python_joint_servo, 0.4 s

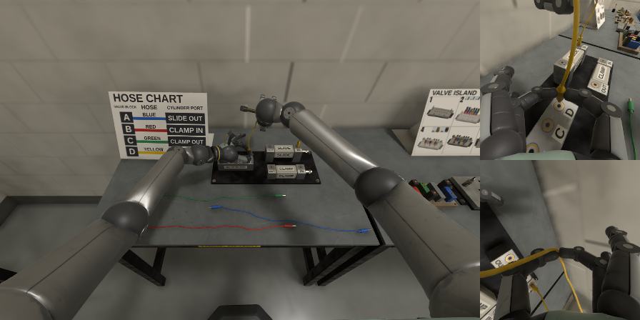R joints 57 18 -52 70 -28 -62 87, 823 -124 206, 76 -10 -65, 63 -17 76, 0, tips 0 -10 130, 23 77 145, 0 5 131, -23 78 145. L joints 44 6 -27 42 -50 3 98, 731 -60 99, 41 -84 -34, -90 -44 0, 6, tips 0 14 129, 23 -78 145, 0 -10 130, -23 -77 145. Torso joints 848. Base. Camera 135 -2 721, 66 -2 -75, -3 -100 0
right.servo_j([0.992, 0.309, -0.913, 1.226, -0.496, -1.084, 1.520])
right.gripper.move(0.000)
right.move_thumb(0.000, -0.010, 0.130)
right.move_index(0.023, 0.077, 0.145)
right.move_middle(0.000, 0.005, 0.131)
right.move_ring(-0.023, 0.078, 0.145)
left.servo_j([0.761, 0.097, -0.478, 0.735, -0.867, 0.045, 1.716])
left.gripper.move(0.006)
left.move_thumb(0.000, 0.014, 0.129)
left.move_index(0.023, -0.078, 0.145)
left.move_middle(0.000, -0.010, 0.130)
left.move_ring(-0.023, -0.077, 0.145)
torso.move(0.848)
base.move(0.000, 0.000, 0.000)

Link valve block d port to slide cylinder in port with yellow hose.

right.move_thumb(0.000, -0.004, 0.126)
right.move_index(0.023, 0.078, 0.145)
right.move_middle(0.000, -0.004, 0.126)
left.servo_j([0.764, 0.096, -0.484, 0.734, -0.865, 0.031, 1.718])
left.gripper.move(0.000)
left.move_thumb(0.000, 0.000, 0.120)
left.move_middle(0.000, 0.013, 0.114)
